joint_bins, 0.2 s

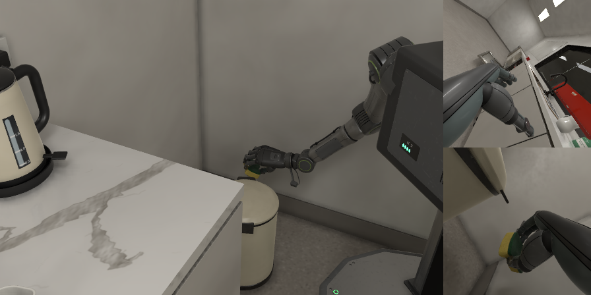R joints -25 35 57 60 34 -31, 229 -794 321, 31 -63 -71, 82 -21 54, 41, tips 18 22 148, 25 81 150, 5 82 150, -15 75 145, -33 76 130. L joints 6 49 138 -6 -66 145, 609 441 906, 93 -37 0, -36 -93 6, 114, tips 18 13 147, 25 -124 148, 5 -124 149, -15 -125 145, -33 -123 122. Torso joints 485. Camera 847 701 1539, -25 -78 -57, -95 31 0

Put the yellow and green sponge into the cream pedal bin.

136 124 113 115 132 138 58 128 128 128 128 128 128 128 128 128 128 128 128 128 128 128 128 128 128 128 128 128 255 128 128 128 128 128 128 128 128 128 128 128 128 128 128 128 128
